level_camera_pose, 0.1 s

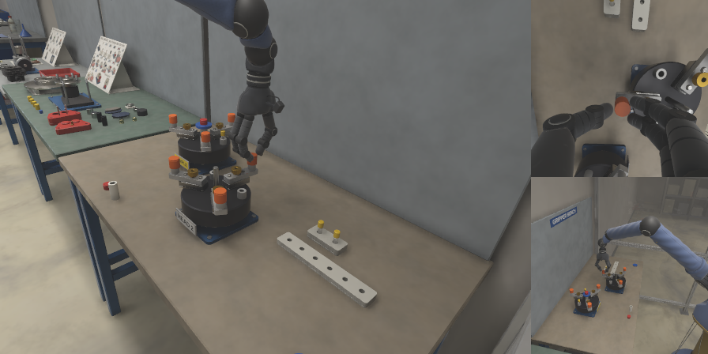R -13 371 822, -3 100 -2, -74 -3 -67, 24, tips 0 -22 174, 15 26 177, -15 24 177. Base. Camera 540, 2 48 88, 100 -5 0
R497593456497600498426497433024t500500500i500500500m500500500 B500500500

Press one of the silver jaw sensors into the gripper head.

R501589451497600498427497431029t500495502i500500501m500501501
